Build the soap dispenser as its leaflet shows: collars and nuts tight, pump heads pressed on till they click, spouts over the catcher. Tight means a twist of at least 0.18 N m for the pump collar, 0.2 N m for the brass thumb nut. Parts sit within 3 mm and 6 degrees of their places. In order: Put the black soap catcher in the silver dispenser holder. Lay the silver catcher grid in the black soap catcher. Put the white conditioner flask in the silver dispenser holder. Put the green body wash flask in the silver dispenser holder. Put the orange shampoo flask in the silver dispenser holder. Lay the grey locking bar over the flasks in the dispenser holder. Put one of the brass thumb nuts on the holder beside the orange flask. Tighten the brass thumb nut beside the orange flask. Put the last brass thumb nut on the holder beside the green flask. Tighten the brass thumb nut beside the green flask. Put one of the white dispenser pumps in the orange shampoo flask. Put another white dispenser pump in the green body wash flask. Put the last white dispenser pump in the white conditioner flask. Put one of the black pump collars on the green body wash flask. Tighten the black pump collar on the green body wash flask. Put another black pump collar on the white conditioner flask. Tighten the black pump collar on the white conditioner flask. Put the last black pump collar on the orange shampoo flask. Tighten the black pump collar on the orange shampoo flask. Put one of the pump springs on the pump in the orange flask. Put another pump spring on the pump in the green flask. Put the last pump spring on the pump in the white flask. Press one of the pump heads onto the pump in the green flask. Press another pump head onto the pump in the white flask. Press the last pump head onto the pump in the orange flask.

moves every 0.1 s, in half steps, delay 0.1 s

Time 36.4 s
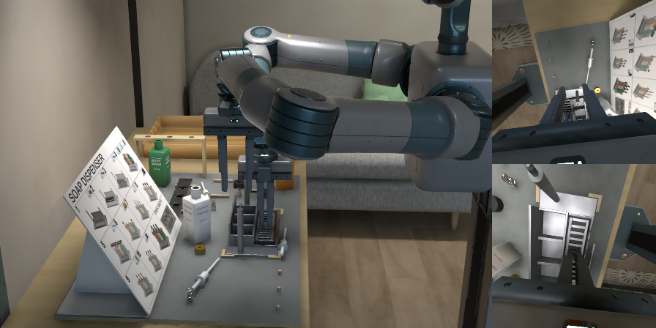C522 R507698648500600499600500494007e506604729 L491653598500600500400500506040e519589519

hold
hold
R502498501500500500514
R502498501500500500512
hold
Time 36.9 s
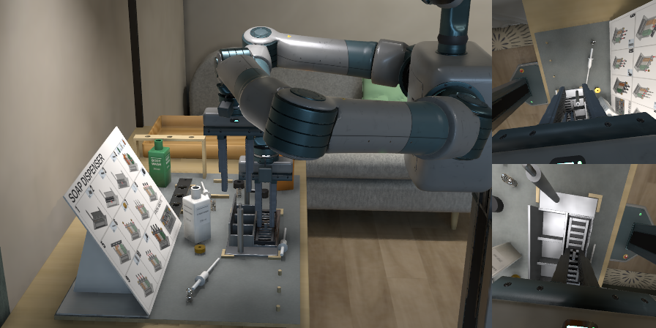C522 R507698648500600499600500494019e506604729 L491653598500600500400500506040e519589519

hold
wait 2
R501488502
R501468502
R501442502
